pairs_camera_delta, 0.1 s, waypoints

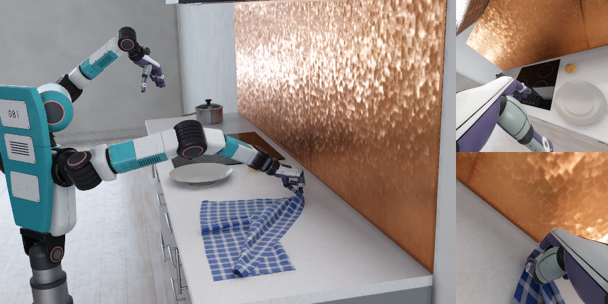R 261 147 2041, 35 89 28, 93 -38 4, 0, tips 16 43 120, 17 57 121, 7 32 70, -8 29 64, -17 31 56. L -294 -257 2183, 5 97 26, -56 24 -80, 93, tips 15 10 122, 21 -103 119, 4 -105 123, -13 -106 119, -28 -102 98. Camera 1615, -5 -96 -26

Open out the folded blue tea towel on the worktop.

R: position x=+0 y=+0 z=+0 thumb thumb_x=+3 thumb_y=+24 thumb_z=-13 index index_x=+4 index_y=-28 index_z=-13 middle middle_x=+0 middle_y=+0 middle_z=+0 ring ring_x=+0 ring_y=-1 ring_z=-1 little little_x=+1 little_y=+0 little_z=+1 | L: position x=+0 y=+0 z=+0
